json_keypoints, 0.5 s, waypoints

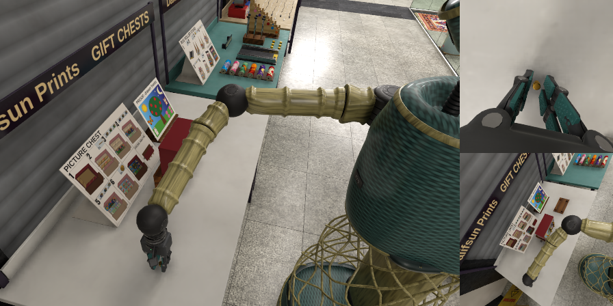R 805 120 28, 0 0 -100, 97 -22 0, 24. Base. Camera 621 647 987, -3 -75 -66, -100 0 5
{"arm": {"points": [805.0, 120.9, 148.2, 783.5, 125.3, 28.2, 826.0, 115.6, 28.2]}, "base": [0.0, 0.0, 0.000]}

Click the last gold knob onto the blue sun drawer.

{"arm": {"points": [804.5, 120.9, 143.8, 794.9, 122.8, 23.8, 814.3, 118.3, 23.9]}}
